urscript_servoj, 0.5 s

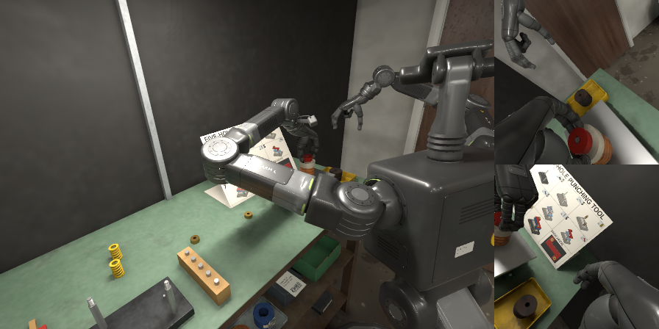R joints 117 44 -79 95 100 -76 10, 521 -137 239, 0 0 -100, 71 70 0, 78, tips 15 0 125, 24 93 125, 6 94 126, -10 40 66, -22 39 60. L joints 115 48 -86 108 112 -67 -8, 443 97 176, -1 1 -100, -33 94 1, 37, tips 13 -21 124, 24 -72 125, 6 -73 126, -10 -43 56, -22 -42 51. Torso joints 205. Base. Camera -298 551 553, 87 -26 -42, -31 -95 -7
servoj([2.0357, 0.7758, -1.3791, 1.6579, 1.7501, -1.3244, 0.1754]) # right
rq_move(47) # right
set_thumb([0.015, 0.000, 0.125]) # right
set_index([0.024, 0.093, 0.125]) # right
set_middle([0.006, 0.094, 0.126]) # right
set_ring([-0.010, 0.040, 0.066]) # right
set_little([-0.022, 0.039, 0.060]) # right
servoj([2.0153, 0.8296, -1.4981, 1.8897, 1.9598, -1.1608, -0.1448]) # left
rq_move(157) # left
set_thumb([0.013, -0.021, 0.124]) # left
set_index([0.024, -0.072, 0.125]) # left
set_middle([0.006, -0.073, 0.126]) # left
set_ring([-0.010, -0.043, 0.056]) # left
set_little([-0.022, -0.042, 0.051]) # left
set_torso([0.205])
set_base([0.000, 0.000, 0.0000])

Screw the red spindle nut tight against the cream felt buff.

servoj([2.0329, 0.7759, -1.3806, 1.6569, 1.7486, -1.3220, 0.1737]) # right
rq_move(46) # right
set_little([-0.021, 0.039, 0.060]) # right
servoj([2.2726, 0.7293, -1.7091, 2.1249, 1.4666, -1.3077, 1.2057]) # left
rq_move(133) # left
set_thumb([0.014, -0.017, 0.124]) # left
set_index([0.024, -0.078, 0.125]) # left
set_middle([0.006, -0.077, 0.125]) # left
set_ring([-0.010, -0.040, 0.062]) # left
set_little([-0.021, -0.039, 0.058]) # left
set_base([0.000, 0.000, -0.0001])
